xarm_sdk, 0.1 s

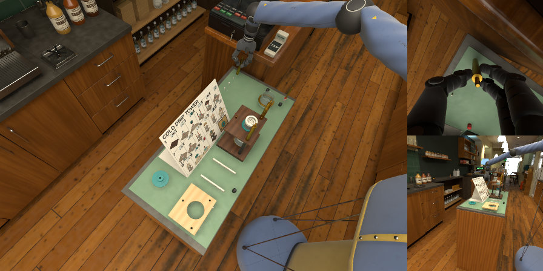R 911 -685 956, 1 0 -100, -87 -50 -1, 6, tips 0 -16 176, 15 18 178, -15 7 177. Base. Camera 583 354 1910, 21 -43 -88, -83 -56 8
arm.set_servo_cartesian([910.8, -685.2, 955.9, -179.7, -0.3, -59.9])
arm.set_gripper_position(33)
arm.move_thumb(0.0, -15.7, 176.4)
arm.move_index(15.2, 17.9, 178.3)
arm.move_middle(-15.2, 7.4, 177.0)
base.move(0.0, 0.0, 0.0)

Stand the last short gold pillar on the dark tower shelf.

arm.set_servo_cartesian([912.0, -685.0, 962.6, -179.7, -0.3, -59.9])
arm.set_gripper_position(0)
arm.move_thumb(0.0, -11.5, 174.9)
arm.move_index(15.2, 11.3, 176.3)
arm.move_middle(-15.2, 7.0, 176.8)
